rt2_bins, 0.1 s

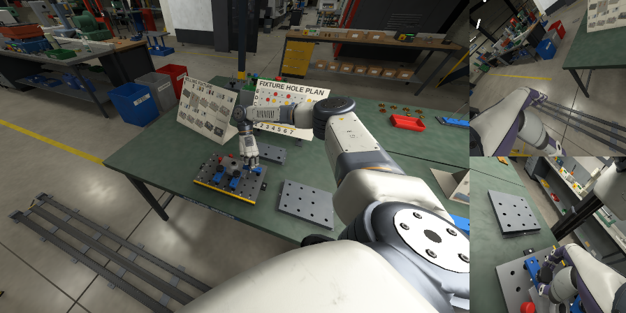R 502 -322 955, 0 0 -100, -96 26 0, 30, tips 15 24 124, 24 69 125, 6 68 125, -10 40 66, -22 40 59. L 412 464 1216, 0 0 -100, -100 0 0, 96, tips 15 12 123, 21 -106 124, 4 -106 125, -13 -107 122, -28 -104 102. Base. Head -28 47. Camera 120 -37 1493, 61 -32 -73, -47 -88 0

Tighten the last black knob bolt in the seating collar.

0 128 128 128 128 128 101 223 128 126 129 128 128 128 128 128 128 128 128 128 128 128 128 128 128 128 128 128 128 0 128 128 128 128 128 128 128 128 128 128 128 128 128 128 128 128 128 128 128 128
